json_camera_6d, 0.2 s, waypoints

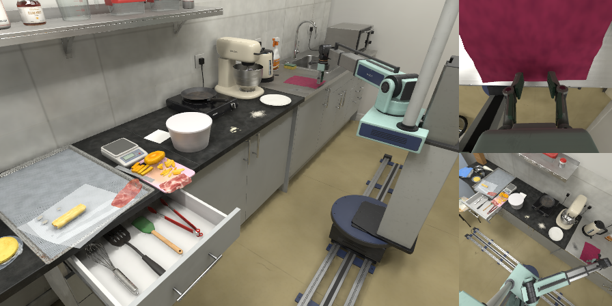R 679 -540 2113, 0 85 53, 57 -44 70, 45. Base. Camera 834, 0 -85 -53
{"arm": {"position": [0.679, -0.540, 2.113], "rotation": [-0.823, -0.299, 0.484, 0.569, -0.436, 0.697], "gripper": 0.045}, "base": [0.000, 0.000, 0.000]}

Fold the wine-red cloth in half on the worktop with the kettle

{"arm": {"position": [0.701, -0.568, 2.131], "rotation": [-0.822, -0.299, 0.484, 0.569, -0.435, 0.697], "gripper": 0.026}, "base": [0.000, 0.000, 0.000]}
